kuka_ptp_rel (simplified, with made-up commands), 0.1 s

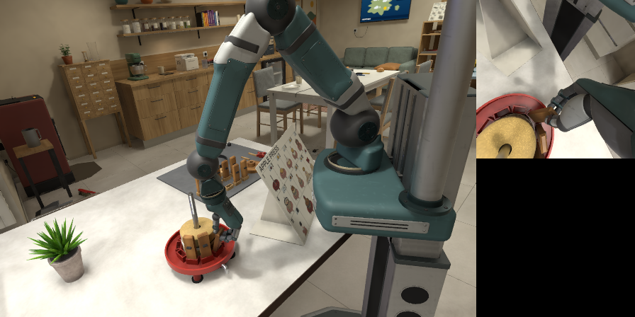R joints -26 31 125 33 -144, 403 132 141, 47 -16 -87, -87 9 -49, 8, tips 16 35 125, 24 59 125, 7 58 125. Torso joints 728. Base. Camera 153 719 656, 26 -87 -42, -96 -25 -9

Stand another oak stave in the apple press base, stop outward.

GRIP(0.0)
